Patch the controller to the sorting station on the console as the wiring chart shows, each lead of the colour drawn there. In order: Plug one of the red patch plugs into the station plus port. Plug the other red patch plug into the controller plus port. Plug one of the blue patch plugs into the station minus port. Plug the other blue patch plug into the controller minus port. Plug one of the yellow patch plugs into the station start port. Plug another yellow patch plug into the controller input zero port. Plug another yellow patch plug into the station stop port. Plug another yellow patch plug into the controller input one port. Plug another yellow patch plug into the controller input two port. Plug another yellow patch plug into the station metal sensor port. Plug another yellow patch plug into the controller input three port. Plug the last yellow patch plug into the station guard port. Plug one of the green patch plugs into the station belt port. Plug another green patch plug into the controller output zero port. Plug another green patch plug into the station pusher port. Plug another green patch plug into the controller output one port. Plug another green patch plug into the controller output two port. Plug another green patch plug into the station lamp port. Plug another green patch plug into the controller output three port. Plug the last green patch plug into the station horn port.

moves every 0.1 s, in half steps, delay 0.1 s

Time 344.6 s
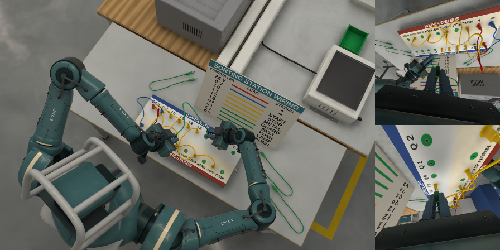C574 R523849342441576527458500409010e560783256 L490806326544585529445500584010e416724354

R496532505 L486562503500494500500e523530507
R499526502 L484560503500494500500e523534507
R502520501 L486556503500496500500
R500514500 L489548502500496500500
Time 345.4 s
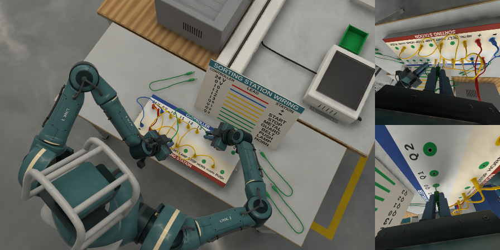C574 R523857343441576527458500409010e558787259 L486827327543585531440501580010e423737358

hold
hold
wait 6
R498502499502500501500
R496506499
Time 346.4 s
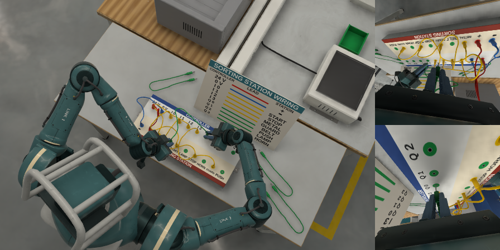C574 R523856343441576527458500409010e558787259 L485827327543585531440501580010e423738358

R498506499
R497506501
R498506499
R500508500e499498504
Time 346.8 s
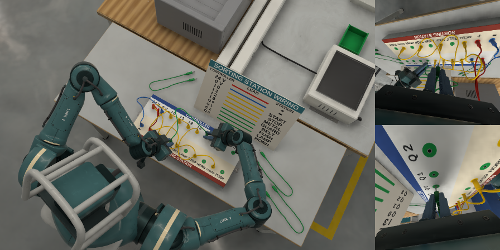C574 R522858343441576527458500409010e558788259 L485827327543585531440501580010e423738358

R503508499e499498504
R500508500e499502502
Re500504500
hold
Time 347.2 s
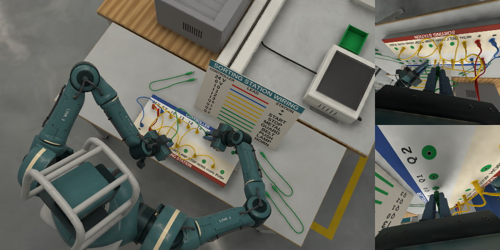C574 R522859343441576527458500409010e558788259 L485827327543585531440501580010e423738358

hold
hold
R500508500
R501512498
R501512498
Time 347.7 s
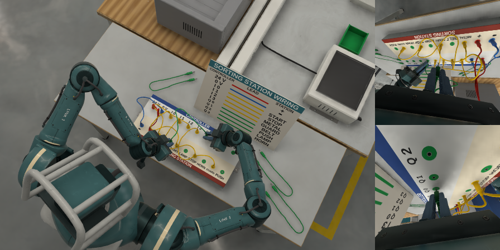C574 R522860343441576527458500409010e558789259 L485827327543585531440501580010e423738358

R501512498
R501516498
R501518498
R501520498
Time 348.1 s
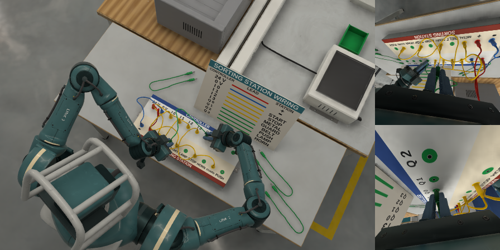C574 R522861343440575528458500409010e558790259 L485827327543585531440501580010e423738358

R501518498498500499500
R501516498
hold
hold
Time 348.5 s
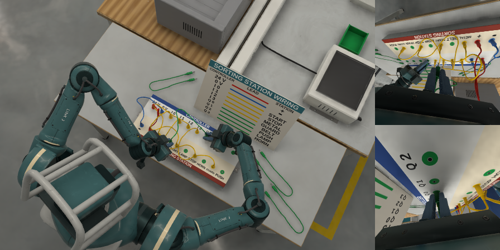C574 R522861343440575528458500409010e557790259 L485827327543585531440501580010e423738358

R501512498
R500506500
R500502500
R501498498
hold
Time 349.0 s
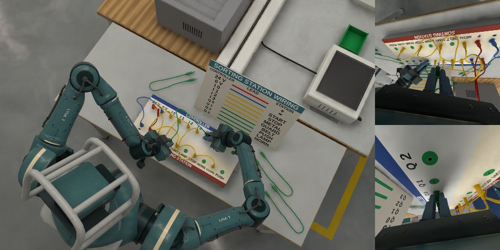C574 R522861343440576527458500409010e557790259 L485827327543585531440501580010e423738358

hold
hold
R501498498500500500520
hold
R501500498
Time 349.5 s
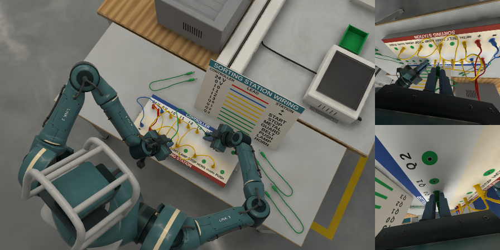C574 R522861343441576527458500409011e558790259 L485827328543585531440501580010e423738358

hold
hold
hold
R505498498 L499504504503494499500
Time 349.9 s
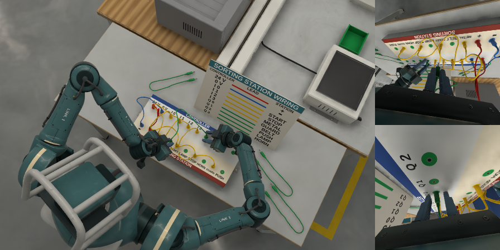C574 R523861342441576527458500409030e558790259 L485827327543585531440501580010e423738358

R512496496499500497500 L499510508503488497500
R521494491497500492500 L497518514506484496500e519514494
R528492487493500489500 L493524519507478494500e524520494
R537492482491500484500 L491526522509474493500e524528494
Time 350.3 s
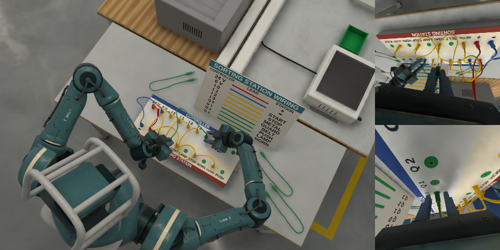C574 R525861341443578526458500409030e558788258 L485829329542583536435500576010e425740357

R542496480489500479500e510468495 L492528521509474493500e524532494
R544494480488500476500e509466499 L493530519509478493500e524532494
R544492480488500476500e508468497 L494530517507480494500e524532494
R542488475490502481500e508472486 L497532514504486495500
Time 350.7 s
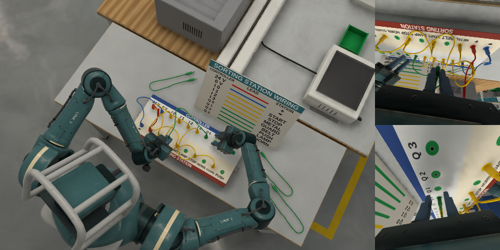C574 R535859337457588520458500409030e561781257 L483836334538578550421500561010e432748356

R541480471494504487500 L501534509503492497500
R540468462500508496500 L502536507
R539458455502510505500 L500538506
R535450453507510511500 L498538506e496538509
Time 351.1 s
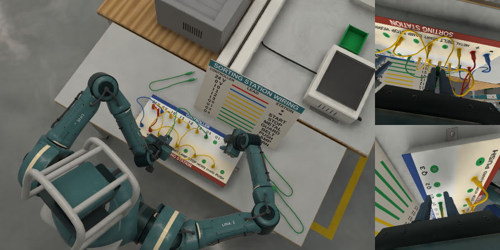C574 R544853330464591519454500411030e563776248 L483844336536576554417500556010e434755356

R528446453508512514500 L494536504e491546514
R515440454510514514500 L492532505e489542513
R499438457510514514500 L492528505e484538515
R483438461510516514500 L494526504e485538511
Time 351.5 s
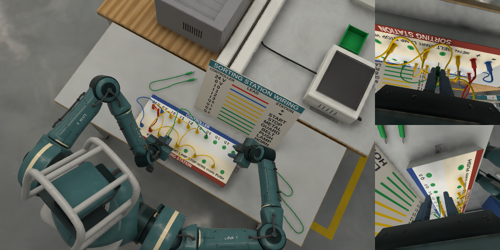C574 R549843321458587527447501415030e564772235 L482851337536576554417500556010e433762358

R472436466509516516500 L497522503e488532508
R471442470510514514500 L497516501
R473452475507512511500 L500512500
R479464481505508508500
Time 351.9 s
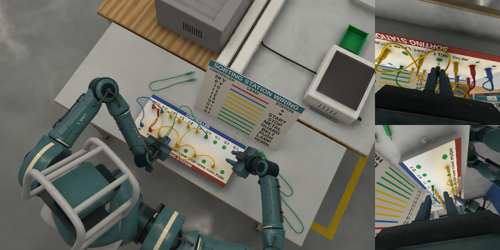C574 R544829313453580538437500422030e562769219 L481856338536576553417500556010e430769359

R485478488504506506500
R493490495
hold
R500500500
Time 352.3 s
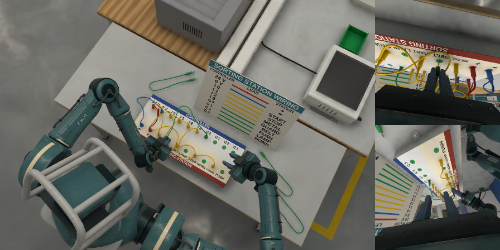C574 R541824310452577543433500426030e560768213 L481856338536576553417500556010e430769359

hold
hold
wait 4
L500502500e494506504
L498504499e489514507
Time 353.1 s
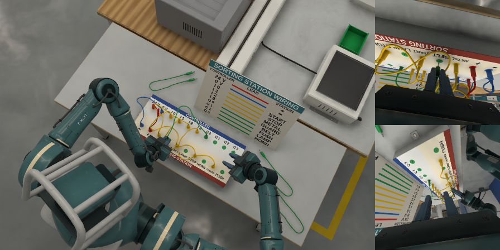C574 R541824310452577543433500425030e560768213 L481856338536576553417500556010e430769359

L497504501e486518508
L500506500e489520507
L500508500
L498508499
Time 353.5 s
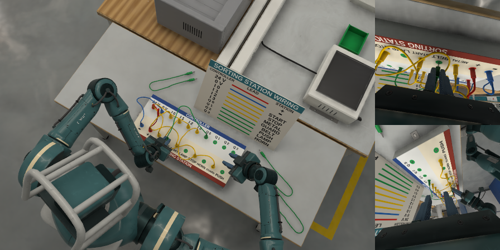C574 R541824310452577543433500425030e560768213 L481858338536576553417500556010e428773360

L498508499
L500508500
L500506500499500502500
hold
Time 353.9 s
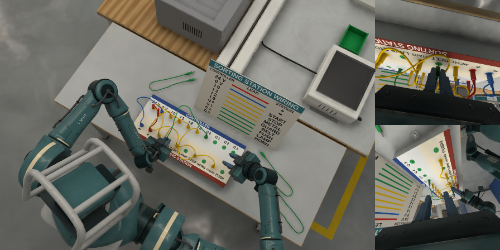C574 R541824310452577543433500425030e560768213 L481859338536576554417500556010e428774360

hold
hold
L500506500
L499510502
L497510501
